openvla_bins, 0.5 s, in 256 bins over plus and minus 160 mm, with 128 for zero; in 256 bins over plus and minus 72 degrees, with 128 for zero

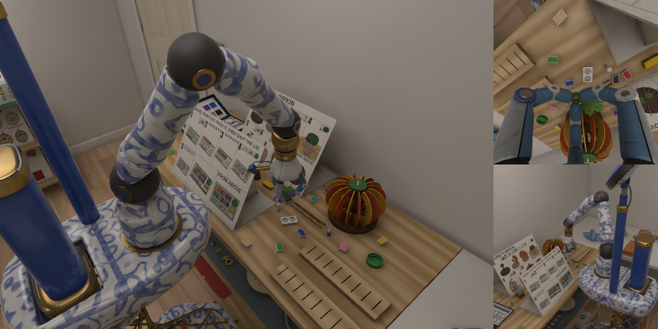R 113 96 970, 6 80 60, 43 -56 70, 14, tips 0 -14 132, 14 7 132, -13 7 132. Base. Camera 821, -6 -80 -60

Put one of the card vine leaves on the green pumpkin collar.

160 108 122 126 103 109 0 128 128 128 128 128 128 128 128 128 128 128 128
